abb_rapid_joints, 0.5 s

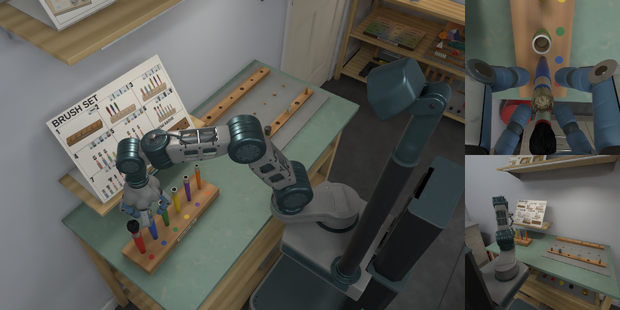R joints -41 -4 25 76 1 78 -93, 494 411 194, 0 0 -100, -74 68 0, 49, tips 0 -34 157, 33 0 157, 0 35 157, -34 0 157. Torso joints 593. Base. Camera -86 751 1184, 39 -52 -76, -80 -60 0
MoveAbsJ [-40.6,-4.1,25.0,76.4,0.8,78.5,-93.5], vmax, fine, tool0;
g_MoveTo 49.2;
Set_thumb [0.0,-33.7,156.8];
Set_index [32.9,0.0,157.0];
Set_middle [0.0,34.6,156.9];
Set_ring [-33.8,0.0,157.0];
Set_torso [593.1];
Set_base [0.0,0.0,0.0];

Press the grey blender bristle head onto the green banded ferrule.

MoveAbsJ [-40.6,-4.2,24.9,74.5,1.1,80.5,-93.7], vmax, fine, tool0;
g_MoveTo 50.5;
Set_thumb [0.0,-34.6,156.9];
Set_index [34.4,0.0,157.1];
Set_middle [0.0,35.1,156.9];
Set_ring [-35.2,0.0,156.9];
Set_base [0.0,0.1,0.0];
